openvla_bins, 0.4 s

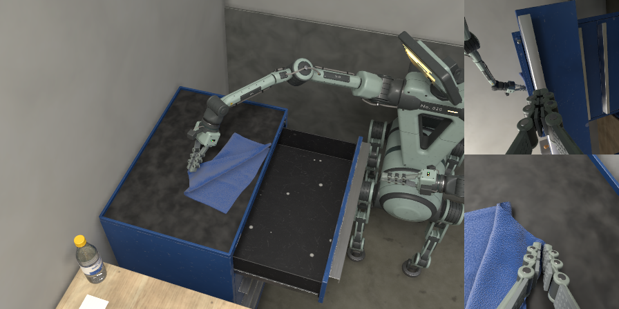R -138 40 1763, -37 82 44, -57 -57 59, 5. L 543 80 1771, -92 -11 37, 20 69 70, 0. Camera 1535, -4 -66 -75

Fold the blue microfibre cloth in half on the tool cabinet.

129 129 126 128 128 128 14 128 128 128 128 128 128 0
